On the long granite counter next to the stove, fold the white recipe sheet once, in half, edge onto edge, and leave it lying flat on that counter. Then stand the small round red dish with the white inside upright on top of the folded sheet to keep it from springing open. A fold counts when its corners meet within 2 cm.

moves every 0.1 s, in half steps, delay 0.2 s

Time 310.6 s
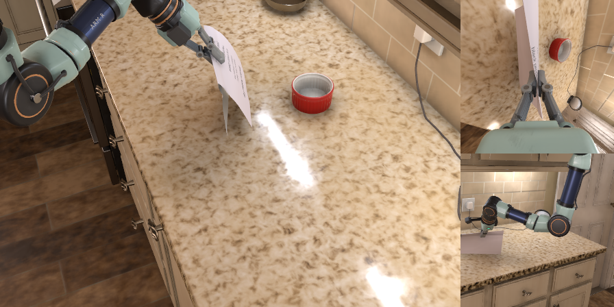C545 R485661477561579506578438508002e412623407

R496516497508460461500
R495524498510462460500
R484544495512474464500
R475562491513488470500
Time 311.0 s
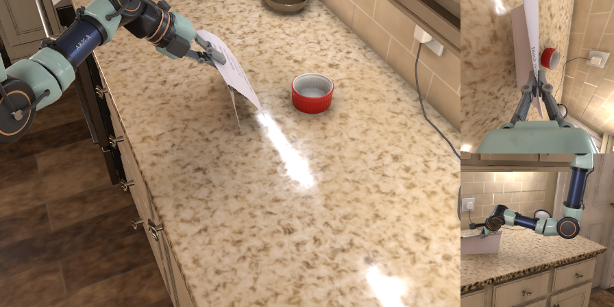C545 R485663477571567520565426518002e408623398

R470568491509494479500
R469568490505496488500
R472562490
R474554489
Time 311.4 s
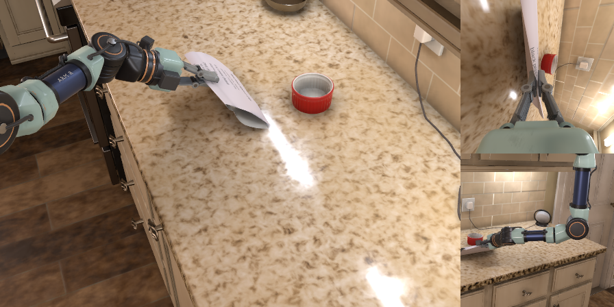C545 R480676476581548534544412518002e404623390

R479544491
R484534493
R491520496
hold
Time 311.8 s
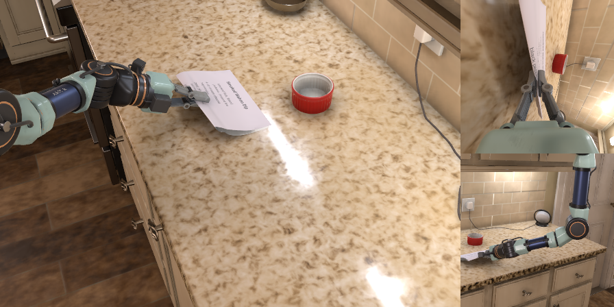C545 R475686474582547534543412518002e405623390

hold
hold
R504492503500500500516
R506484503499500503536
